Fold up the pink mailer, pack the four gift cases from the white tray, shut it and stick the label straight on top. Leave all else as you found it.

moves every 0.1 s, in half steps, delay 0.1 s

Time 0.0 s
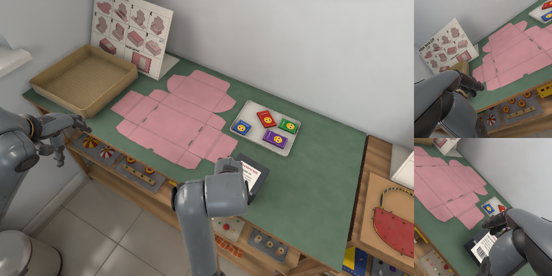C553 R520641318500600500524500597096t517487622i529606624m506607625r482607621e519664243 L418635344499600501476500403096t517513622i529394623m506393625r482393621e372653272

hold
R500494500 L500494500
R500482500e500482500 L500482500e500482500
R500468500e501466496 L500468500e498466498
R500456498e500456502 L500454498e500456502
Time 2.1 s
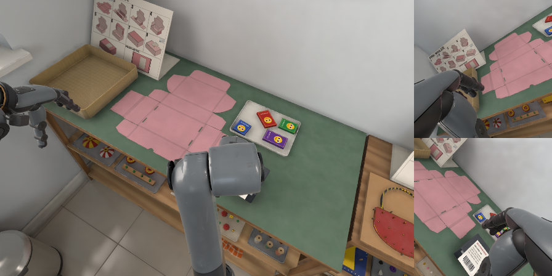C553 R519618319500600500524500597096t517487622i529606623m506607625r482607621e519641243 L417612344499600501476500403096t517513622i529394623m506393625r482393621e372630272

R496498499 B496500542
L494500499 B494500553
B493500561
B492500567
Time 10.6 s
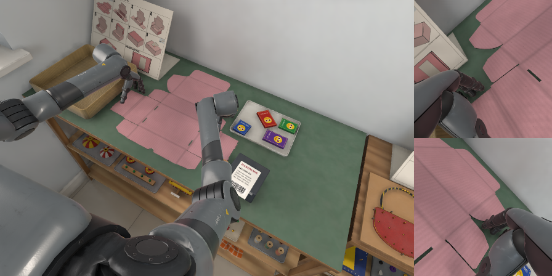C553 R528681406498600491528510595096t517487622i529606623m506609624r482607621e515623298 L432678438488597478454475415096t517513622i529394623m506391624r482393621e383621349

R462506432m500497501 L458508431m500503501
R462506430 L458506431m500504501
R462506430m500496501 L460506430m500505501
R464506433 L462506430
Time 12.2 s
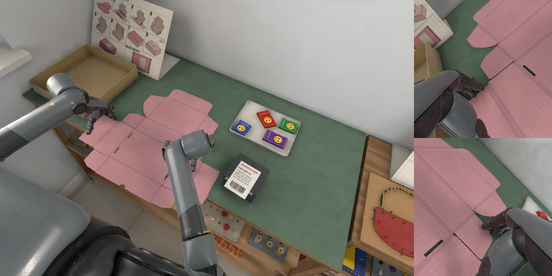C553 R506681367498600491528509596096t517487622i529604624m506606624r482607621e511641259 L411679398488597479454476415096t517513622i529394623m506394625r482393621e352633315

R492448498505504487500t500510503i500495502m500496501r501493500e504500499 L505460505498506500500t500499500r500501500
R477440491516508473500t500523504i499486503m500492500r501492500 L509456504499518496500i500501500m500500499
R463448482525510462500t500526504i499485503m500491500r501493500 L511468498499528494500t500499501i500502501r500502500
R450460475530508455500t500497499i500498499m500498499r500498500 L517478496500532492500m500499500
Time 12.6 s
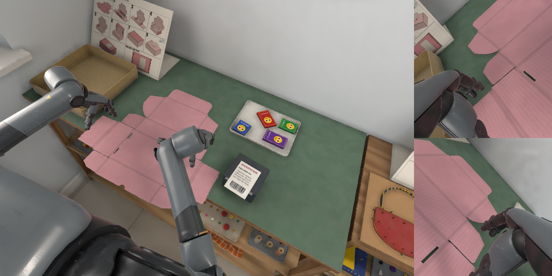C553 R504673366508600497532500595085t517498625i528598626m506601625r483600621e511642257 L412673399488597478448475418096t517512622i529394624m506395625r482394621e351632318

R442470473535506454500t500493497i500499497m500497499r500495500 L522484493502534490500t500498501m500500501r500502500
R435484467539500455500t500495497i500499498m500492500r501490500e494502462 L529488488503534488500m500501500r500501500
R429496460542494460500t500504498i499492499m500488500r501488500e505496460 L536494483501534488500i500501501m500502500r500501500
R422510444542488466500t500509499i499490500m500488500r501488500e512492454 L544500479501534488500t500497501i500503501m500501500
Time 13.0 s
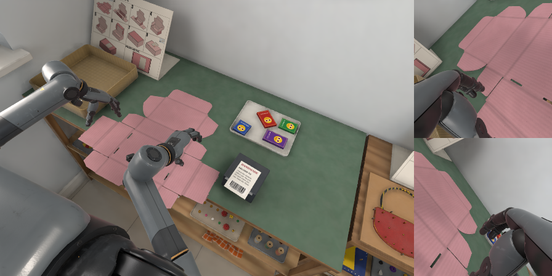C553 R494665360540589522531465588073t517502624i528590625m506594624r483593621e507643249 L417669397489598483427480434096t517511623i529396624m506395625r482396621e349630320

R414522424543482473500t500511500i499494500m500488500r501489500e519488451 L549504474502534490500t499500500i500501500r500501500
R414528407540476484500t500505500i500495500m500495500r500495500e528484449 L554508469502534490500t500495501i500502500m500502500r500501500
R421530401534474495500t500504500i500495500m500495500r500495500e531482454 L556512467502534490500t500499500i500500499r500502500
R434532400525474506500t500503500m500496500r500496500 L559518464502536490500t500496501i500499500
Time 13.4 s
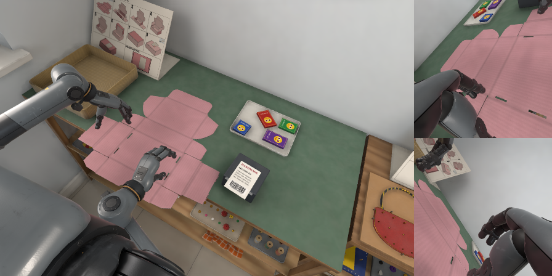C553 R476668346552567553511433574051t517513624i527581625m506580625r485579621e511640239 L427669392493599486411487456093t517508623i528401626m506397625r482397621e351630322

R443532404520472511500t500504500i500496500 L559518466504536493500t500501500i500497499m500501500
R454534418517472516500t500504500 L552520468506534493500m500501500r500501500
R467536437514474519500t500506500i500496500m500498500 L546520469508534493500t500501500r500501500
R479538467512476519500t501512498i499492499m500496499 L541518472508532492500t500496501r500501500
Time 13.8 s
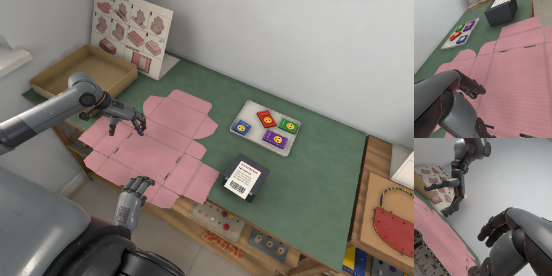C553 R462675325532559575503421561043t517517624i526576625m506576625r485576621e519635231 L441674384495600492401494485090t517507624i528403626m506399625r483399621e356631325

R490542492512476519500t500501500i500499500m500499500 L534520475508530492500t500499500m500501500r500501500
R497544514511478517500t500497500i500502500m500501500 L529518478508528493500t500498500
R503540523507484514500t499494501 L524514483507524495500t500493501i501500500m500503500
R502524517505490507500i500502500 L515508489505514497500t500501500i500496499m500501500
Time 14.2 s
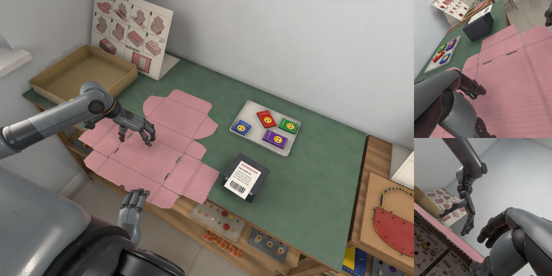C553 R459682324513554583504416554036t517521623i526573625m506574624r485575621e522635236 L448678379498600498400498506087t517505624i528403626m506399625r483400621e358632326

R501508506502496502500 Lt500503499i500496498
L498498500500500498500t500505499
hold
Li500495498
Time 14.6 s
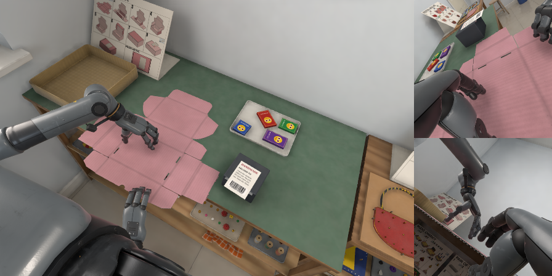C553 R459685326507553585505415553041t517518624i526575625m506575624r485575621e523635239 L450679378500600500401500512088t517506624i528403626m506400625r483400621e358632326

R502498502 L500504500
R504496509 L499514496
R507494516 L499526494
R511494523 L499528496
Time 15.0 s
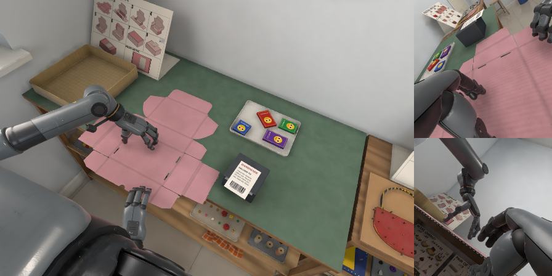C553 R460685327507553584505415553041t517518624i526575625m506575624r485575621e523635239 L450680378500600500401500512089t517507624i528402626m506400625r483400621e358632326

R513494525 L500522498
R510480519 Li501495498
R506462511 L498518500i501494497m500498501
R506454511498500500500 Lt500498500i501493497
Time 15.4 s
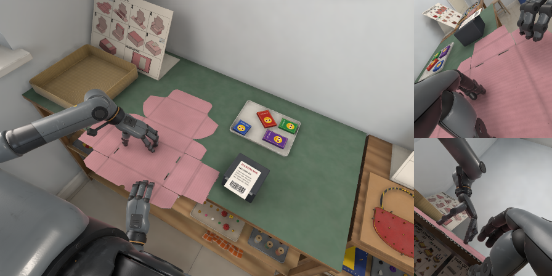C553 R462682331507553585504415553041t517518624i526575625m506575624r485575621e525634241 L450683377502600501401501512089t517508623i528402626m506401624r483400621e358633325

R507452516494500501500 Li501493496
R511454523489500502500t500504499 Li501493495m500497501
R515454532487500501500t500507499 Li500500498
R520460541485500501500t500509499 Lt500497501i500503501
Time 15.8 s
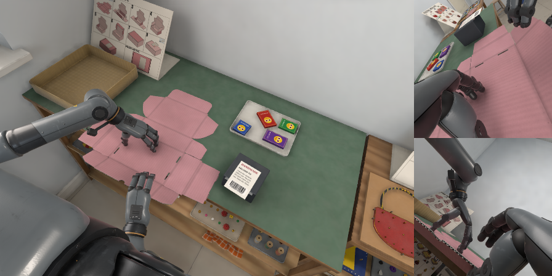C553 R464671335507558581505419558047t516511624i526575625m506575624r485575621e530631239 L450682377501600501401501511093t517508623i529396622m506401624r483400621e358633325

R522470548481502502500t501511499
R523480554477502503500t501512499e511494515
R523488554475500503500t501512499 Lt499498501i500501501m500498502
R521498552479500502500t501511499
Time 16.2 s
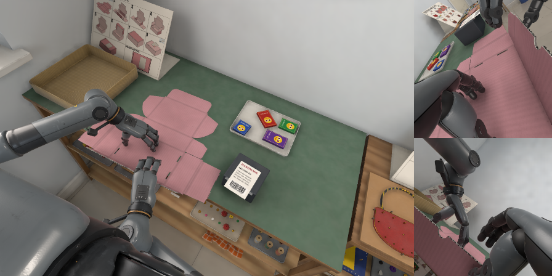C553 R467666342506569572506427568045t516514623i526575625m506575624r485575621e532629240 L450682378501600502401501511090t517507624i529400624m506400624r483400621e359633325

R519506545481500502500t501511499
R518510539484500500500
R517512534487500501500t501510500
R511510523 Lt499499500
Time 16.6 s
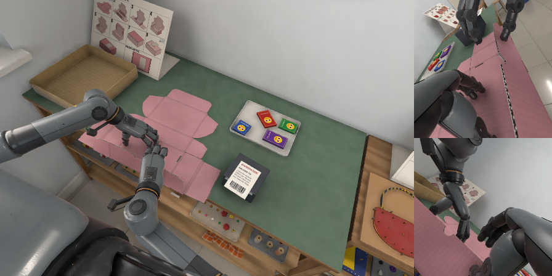C553 R471667352505580560507440580039t517519623i526575625m506575624r485575621e533630245 L450682378502600502401502511090t517506624i528400625m506400625r483400621e358632325

Rt500506500
Lm500498500
Rt500503499
R502502500t499501499
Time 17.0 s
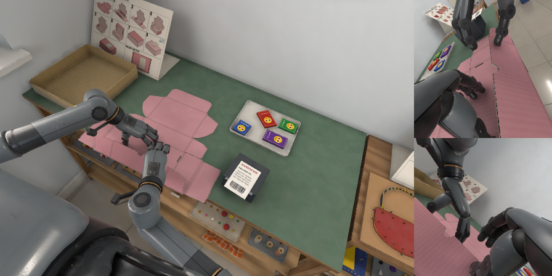C553 R472667353504581559507441581036t518523624i526575625m506575624r485575621e533630245 L450682378502600502401502511090t517506624i528400625m506400625r483400621e358633325

R493482484504502499500
R485462466509502498500t499500500
R480452461509500498500t499499500e507492477
R483452464506500501500t499497500i500502500m500502500r500502500
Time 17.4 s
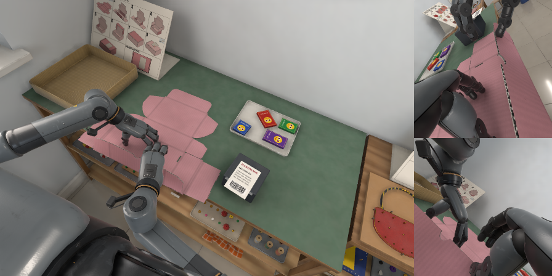C553 R470662349505579561507438578037t517522623i526575625m506575624r485575621e533629242 L450682378502600501401501511090t517507624i528400625m506400624r483400621e358633325

R493464478500500516500t500494500i500504500m500504500r500504500 Lt499499500
R503478495493500533500t500495500i500502500m500501500r500502500
R516486510485504542500t500491500i501506500m500506500r499506500
R528488521480508547500t500497500i500502500m500502500r500502500
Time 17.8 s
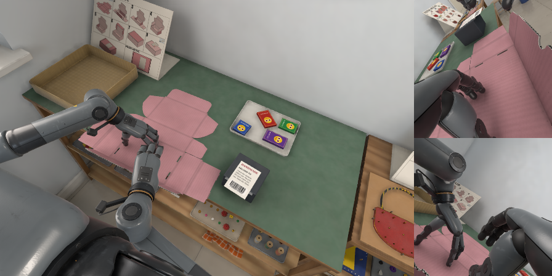C553 R468654344495579561514440578044t517517623i526578625m506578624r485578621e535627238 L450682378501600501401501511090t517507624i528400625m506400624r483400621e358633325

R544494534475514548500t500493500i501506500m500507500r499506500e521484509 Lt498498500
R555498547474518545500t500498500i500501500m500502500r500501500e522486523
R563502559474522545500t500493500i501506500m500506500r499507500e520488529
R566506562474524545500t500498500i500502500m500501500r500502500e517488532 Lm500499501
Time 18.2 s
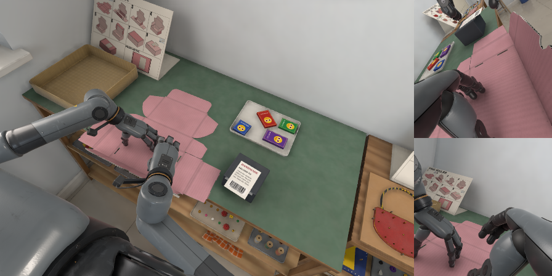C553 R476652350471583548539464585056t516511623i527583625m506584624r484583621e539623239 L450682378501600501401501511091t517507623i528400625m506400624r483400621e358633325

R571508561474526545500t500493500i501507500m500506500r499507500e517488532
R571510561476526546500t500498500i500502500m500502500r500501500e519486535
R569512558476526546500t500493500i501506500m500507500r499506500 L497510497
R568512554477524548500t500498500i500502500m500502500r500502500 L497502497t499497501
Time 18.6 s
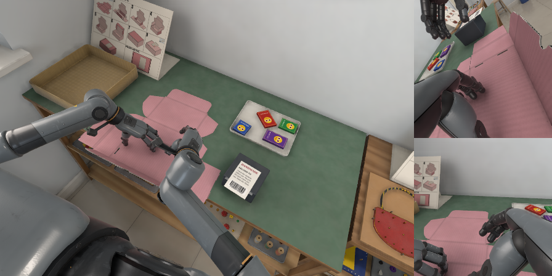C553 R491654364448576539563504578066t516505623i527588625m506588624r484588621e544620249 L450682378501600501401501511091t517507623i528400625m506399624r483400621e358633325

R565512549477524548500t501493500i501507500m500507500r499507500 L498492498t499498501
R560512544477524548500t501498500i500502500m500502500r500502500 L500482498498500502500i500501500m500501501r500501500
R558514542479522549500t500493500i501507500m500507500r499507500 L498476498500488492500t501500500m500502500
R555518539479522549500t500498500i500502500m500502500r500502500 L495478497501478484500i500501500m500501500r500501500
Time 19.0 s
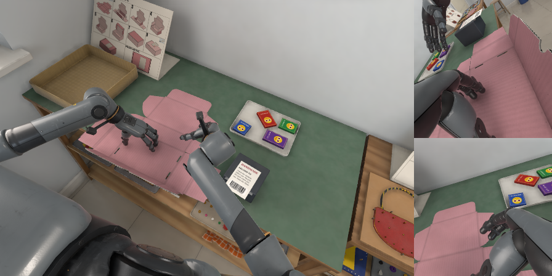C553 R504656375429559537567542562077t517500624i528594625m506594625r483594621e547616255 L450680377502600500400502510088t515505624i528401625m506399625r483400621e357633324

R552518534479522549500t500493500i501507500m500507500r499507500 L490484492502474482500t501500500i500501500m500498499
R550520532477520548500t500497500i500502500m500503500r500502500 L487486487502472480500t501494501i500505501m500500499r500501500
R550522532477520548500t500494499i500504500m500507500r499506500 L483490482503472478500t500501500i500499500m500499500
R548524531477522548500t500497500i500502500m500503500r500503499 L482492480505472479500t500496500i500502500m500501500r500502500
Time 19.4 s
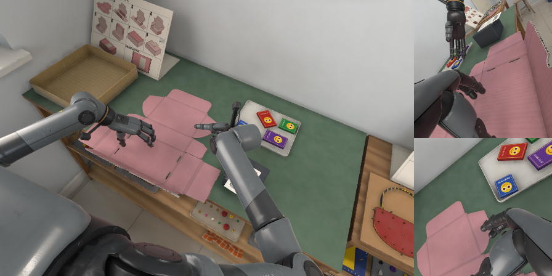C553 R515659384416536541553574542090t517493624i528600625m506600625r483600622e548614263 L448676375516599504402516490084t517502625i528404625m506399625r483401621e351635310

R546524531477522548500t500495499i500505499m500505500r500505499 L483494482505472479500t500502499i500499499m500502500r500501500
R545524528477522548500t500499500i500501500m500501500r500502500 L483496482503474478500t500499500i500501500m500501500r500501500
R541524525478520546500t500497499i500503499m500504500r500504500 L484500480503474478500t500490501i500506501m500504500
R534522522481518539500 L487502483505476479500t500501500i500501500m500501500
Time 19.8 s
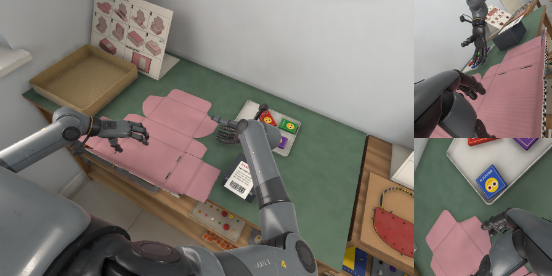C553 R523663390414515550529593523096t517489623i529604624m506604625r482604621e545616271 L445675371529595510409531473084t517502624i528403625m506400625r483402621e349635296

R520512513489510524500 L492500490503486486500t500495500i500504500m500502500
L497500495501496496500t500506498i500496499
hold
R500502500
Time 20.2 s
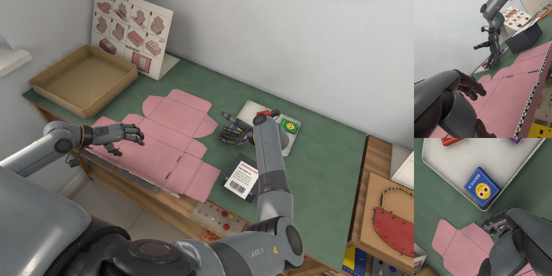C553 R528665394417502555511598513096t516487622i529606624m506607625r482607621e542616278 L444675369538591516416541464077t517498624i528407625m506402625r483402621e349635285

Li500499500
Lt500501500
hold
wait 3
R500500502 L502512498500498500500
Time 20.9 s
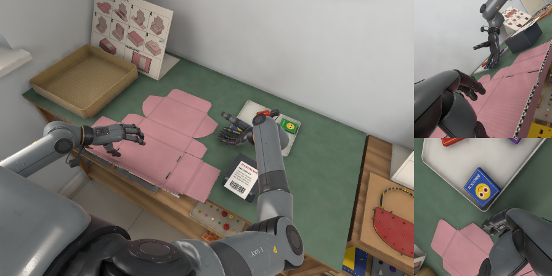C553 R528665394417503555512598513096t516487622i529606624m506607625r482607621e542616278 L444675369537591516416541464084t517503623i528403625m506403625r483402621e349635286

R497500505 L505522495500496500500
R496500507498498500500 L503522495500496498500
R496500507 L498516498503498497500
R498500508500498500500 L497516497501500496500
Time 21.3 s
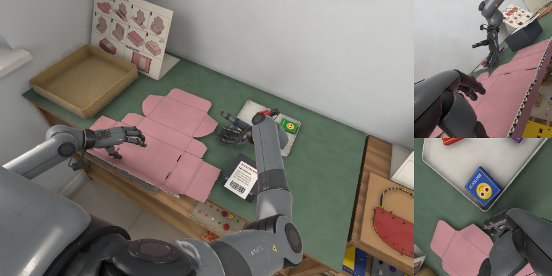C553 R528665394416503555512598513096t516487622i529606624m506607625r482607621e541616279 L445678368538591517417541462084t516504623i528403625m506403625r483402621e350636284

R498500508 L497516497501500496500
L498512498
Lt501501501
hold
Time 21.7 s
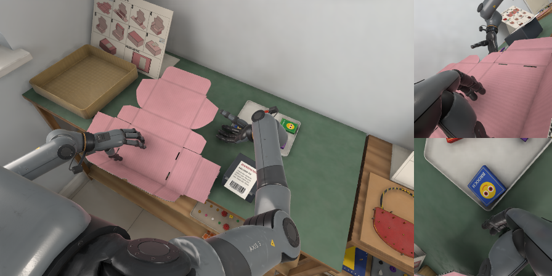C553 R527665396416503554512598513096t516487622i529606624m506607625r482607621e541616281 L444680368540590518418543463083t516503623i528403625m506403625r483402621e349635284

Lt501501500
Lt501501500
hold
hold
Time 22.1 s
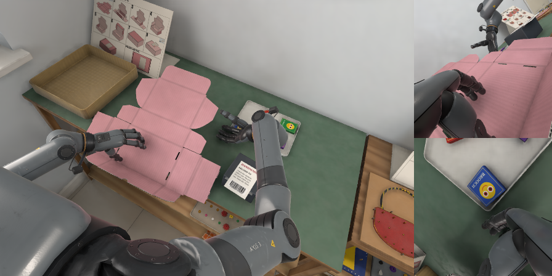C553 R527665396416503554512598513096t516487622i529606624m506607625r482607621e541616281 L444680368540590518418543463084t517503624i528403625m506403625r483402621e349635284

Lt501502499
hold
hold
hold
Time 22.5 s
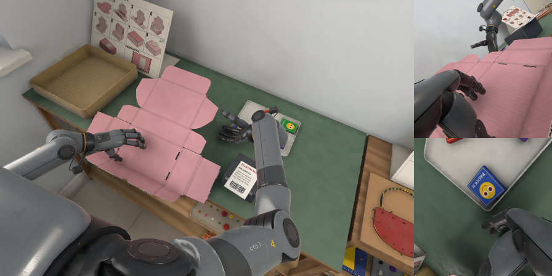C553 R527665396416503554512598513096t516487622i529606624m506607625r482607621e541616281 L444680368540590518418543463085t517504624i528403625m506403625r483402621e349635284

R472500508502496498500 L500500500
R441500516505494497500 L500498500
R428500519505494497500 L500496500t501500500
R435500516502494498500 L500496500500500500500t500499500
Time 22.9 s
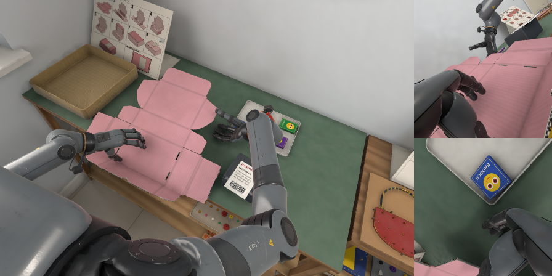C553 R521665397415503552513598515096t516487622i529606624m506607625r482607621e539617281 L444680368539590518418543463086t517505623i528403625m506403625r483402621e349635284

R459500509505494497500e494500507 L504500501495500511500
R484498500507492495500 L508506502489502522500
R495496497509492496500 L509506504488502528500e538522514
R495496497509494498500 L507506504487500530500t499500500
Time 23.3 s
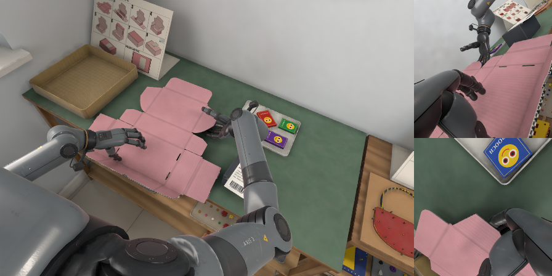C553 R511665399412504547515597520096t516487622i529606623m506607625r482607621e538618282 L445680368529595513413532461084t518504623i528403625m506403625r483402621e355638286

R495496495507494497500 L507504504488500528500
R495496495507494495500 L507502504488500528500
R493496496509494496500 L509504504487502530500
R493496496509492496500 L509508504488502528500
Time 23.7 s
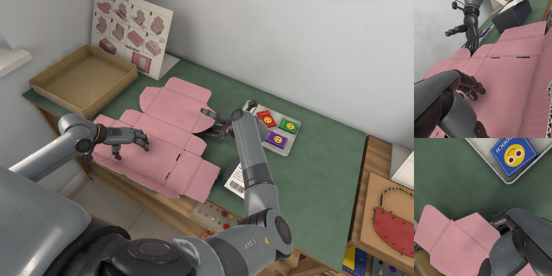C553 R510664398410503544516595526096t516487622i529606623m506607625r482607621e538618281 L445681369510599504410511459084t517504623i528403625m506403625r483402621e360641291

R493496496507492495500 L507514504492500519500
R491496494509492496500 L504520501496500509500
R485494486516488491500
R476492478523482487500 L497516495497500503500m500497501
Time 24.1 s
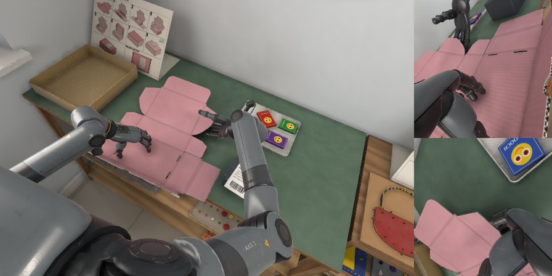C553 R509663396407503538517592535096t516487622i529607623m506607625r482607621e538619279 L447682370497600500409497459083t517504623i528403625m506405624r483402621e364642298

R473494474526480485500
R473494472528480486500t501501500i500497501m500499499r500499500
R472496469528478486500i500496502m500499500 Lm500496502
R470498469528478486500t500501501i499494502m500499500r500499500
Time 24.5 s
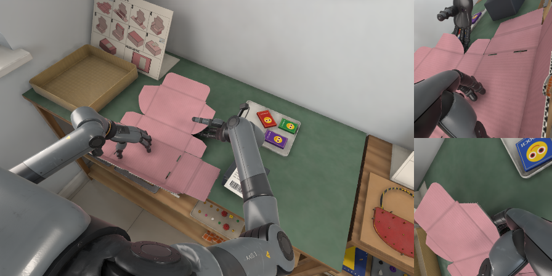C553 R504662390404507527521582553096t517487622i529609622m506607625r482607621e538621274 L447682370497600500409497458083t517504623i528403625m506405623r483402621e364642298

R472502469527480488500i499493502m500499500
R472508469529480488500t500502501i499493502m500498500r500499500 Lm500495502
R475510472528480486500r500499500
R477512473528480486500t500502501i500498501m500498500r500498500 Lm500494502
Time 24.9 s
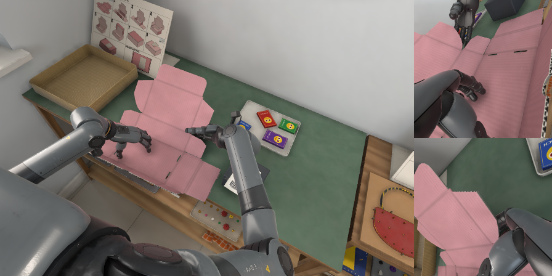C553 R498663383402513514519566573096t517488622i529601625m506605624r482605621e538624268 L447682370497600500409497458083t517504623i528403625m506405624r483402621e364642298

R479512475526480483500r500498500
R480514477527482481500t500501500i500502499m500498500r500497500
R482516480525484479500t500503501i500499500r501494500 Lm500493501
R482518482525484479500t500507501i500496501m500498500 L498518498
